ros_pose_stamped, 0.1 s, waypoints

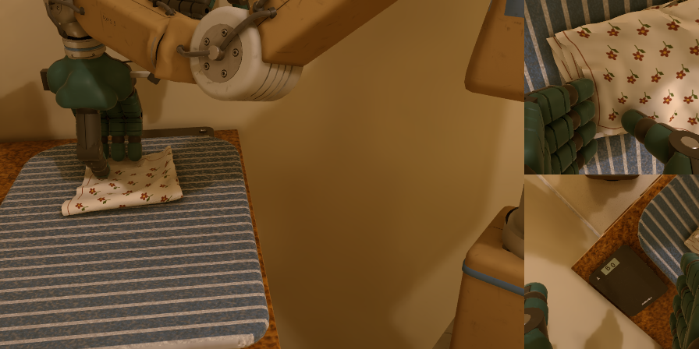R 646 4 266, 0 0 -100, 0 100 0, 156, tips 0 -96 181, 43 93 184, 14 93 184, -14 93 184, -43 93 184. L 638 292 111, 3 -4 -100, -62 78 -5, 31, tips 0 26 178, 43 -31 183, 14 -31 183, -14 -31 183, -43 -31 183. Camera -94 785 515, 56 -69 -46, -78 -62 -1
right_pose: {position: {x: 0.6459, y: 0.0039, z: 0.2659}, orientation: {x: 0.000, y: -1.000, z: 0.001, w: 0.001}}
right_gripper: {position: 0.1564}
right_thumb: {thumb_x: 0.0000, thumb_y: -0.0958, thumb_z: 0.1806}
right_index: {index_x: 0.0427, index_y: 0.0929, index_z: 0.1837}
right_middle: {middle_x: 0.0142, middle_y: 0.0929, middle_z: 0.1837}
right_ring: {ring_x: -0.0142, ring_y: 0.0929, ring_z: 0.1837}
right_little: {little_x: -0.0427, little_y: 0.0929, little_z: 0.1837}
left_pose: {position: {x: 0.6384, y: 0.2922, z: 0.1105}, orientation: {x: -0.330, y: 0.944, z: -0.023, w: 0.008}}
left_gripper: {position: 0.0310}
left_thumb: {thumb_x: 0.0000, thumb_y: 0.0257, thumb_z: 0.1783}
left_index: {index_x: 0.0427, index_y: -0.0311, index_z: 0.1830}
left_middle: {middle_x: 0.0142, middle_y: -0.0311, middle_z: 0.1830}
left_ring: {ring_x: -0.0142, ring_y: -0.0311, ring_z: 0.1830}
left_little: {little_x: -0.0427, little_y: -0.0311, little_z: 0.1830}

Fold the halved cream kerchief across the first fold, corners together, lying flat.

right_pose: {position: {x: 0.6461, y: 0.0049, z: 0.2660}, orientation: {x: 0.000, y: -1.000, z: 0.001, w: 0.001}}
left_pose: {position: {x: 0.6407, y: 0.2894, z: 0.1065}, orientation: {x: -0.331, y: 0.943, z: -0.022, w: 0.006}}
left_gripper: {position: 0.0677}
left_thumb: {thumb_x: 0.0000, thumb_y: 0.0561, thumb_z: 0.1798}
left_index: {index_x: 0.0427, index_y: -0.0386, index_z: 0.1830}
left_middle: {middle_x: 0.0142, middle_y: -0.0386, middle_z: 0.1830}
left_ring: {ring_x: -0.0142, ring_y: -0.0386, ring_z: 0.1830}
left_little: {little_x: -0.0427, little_y: -0.0371, little_z: 0.1829}
